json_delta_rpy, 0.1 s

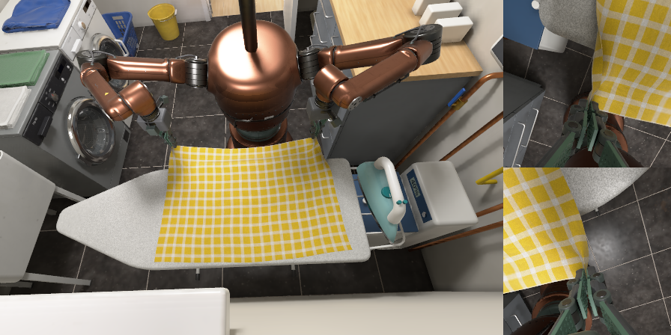R 423 -340 925, 0 3 -100, -10 -99 -3, 2. L 424 228 925, 0 -1 -100, 10 -99 1, 2. Camera 964 22 1730, -45 -5 -89, 3 100 -7

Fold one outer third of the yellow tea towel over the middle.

{"right": {"position": {"x": 11.0, "y": -1.1, "z": 8.7}, "rotation": {"roll": 2.3, "pitch": 1.2, "yaw": -8.2}, "grip": 0.00}, "left": {"position": {"x": 10.9, "y": 0.5, "z": 9.2}, "rotation": {"roll": -0.5, "pitch": 0.3, "yaw": 8.2}, "grip": 0.00}}
